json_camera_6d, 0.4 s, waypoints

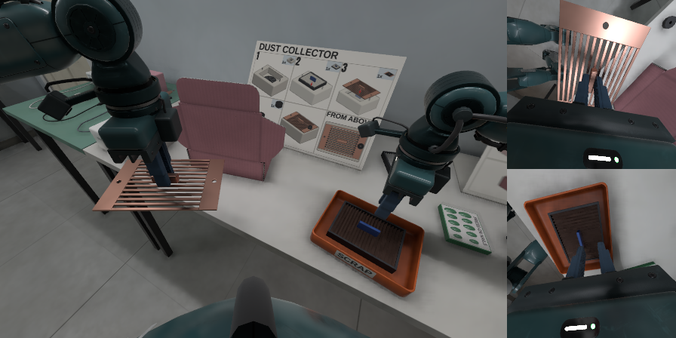R 253 72 394, 0 74 67, 58 -54 60, 24. L -149 11 342, 0 74 67, -1 -67 74, 11. Base. Head 0 42. Camera 399, 0 -74 -67
{"right": {"position": [0.253, 0.072, 0.394], "rotation": [-0.812, -0.393, 0.432, 0.584, -0.541, 0.605], "gripper": 0.024}, "left": {"position": [-0.149, 0.011, 0.342], "rotation": [-1.000, 0.004, -0.006, -0.007, -0.671, 0.742], "gripper": 0.011}, "base": [0.000, 0.000, 0.000], "head": [0.000, 0.734]}

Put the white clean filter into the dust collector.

{"right": {"position": [0.367, -0.011, 0.458], "rotation": [-0.929, -0.251, 0.273, 0.371, -0.620, 0.692], "gripper": 0.024}, "left": {"position": [-0.149, 0.010, 0.342], "rotation": [-1.000, 0.005, -0.005, -0.008, -0.670, 0.742], "gripper": 0.000}, "base": [0.000, 0.000, 0.000], "head": [0.001, 0.734]}
